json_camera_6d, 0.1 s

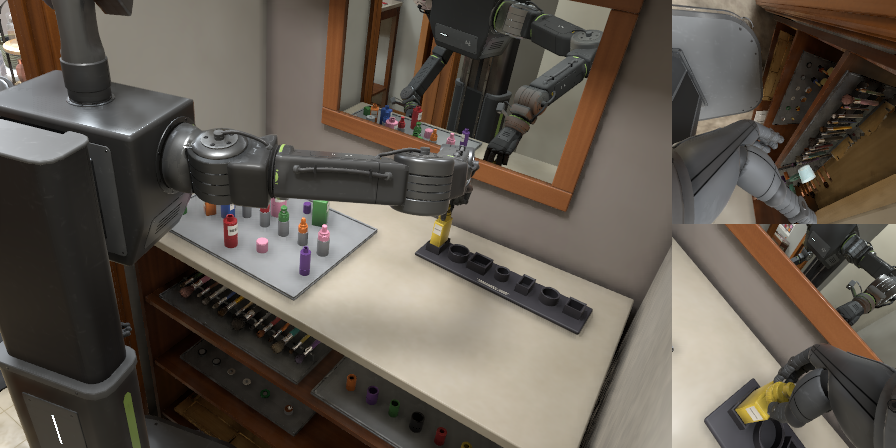R 256 -28 1307, -9 84 54, 40 -47 79, 21, tips 11 21 104, 20 53 106, 5 55 105, -8 33 50, -18 33 45. L -495 198 1267, 92 -33 22, -18 -83 -52, 81, tips 13 10 103, 18 -89 104, 3 -90 105, -11 -90 102, -24 -88 86. Base. Camera 1621, 8 -83 -56
{"right": {"position": [0.256, -0.028, 1.307], "rotation": [-0.911, -0.287, 0.298, 0.404, -0.467, 0.787], "gripper": 0.021, "thumb": [0.011, 0.021, 0.104], "index": [0.020, 0.053, 0.106], "middle": [0.005, 0.055, 0.105], "ring": [-0.008, 0.033, 0.050], "little": [-0.018, 0.033, 0.045]}, "left": {"position": [-0.495, 0.198, 1.267], "rotation": [-0.361, -0.440, 0.822, -0.176, -0.834, -0.523], "gripper": 0.081, "thumb": [0.013, 0.010, 0.103], "index": [0.018, -0.089, 0.104], "middle": [0.003, -0.090, 0.105], "ring": [-0.011, -0.090, 0.102], "little": [-0.024, -0.088, 0.086]}, "base": [0.000, 0.000, 0.000]}

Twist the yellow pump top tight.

{"right": {"position": [0.256, -0.029, 1.309], "rotation": [-0.561, -0.500, 0.660, 0.824, -0.261, 0.503], "gripper": 0.006, "thumb": [0.014, 0.039, 0.099], "index": [0.018, 0.044, 0.103], "middle": [0.005, 0.047, 0.102], "ring": [-0.008, 0.034, 0.049], "little": [-0.018, 0.033, 0.044]}, "left": {"position": [-0.495, 0.198, 1.267], "rotation": [-0.361, -0.438, 0.823, -0.178, -0.834, -0.522], "gripper": 0.081, "thumb": [0.013, 0.010, 0.103], "index": [0.018, -0.089, 0.104], "middle": [0.003, -0.090, 0.105], "ring": [-0.011, -0.090, 0.102], "little": [-0.024, -0.088, 0.086]}, "base": [0.000, 0.000, 0.000]}
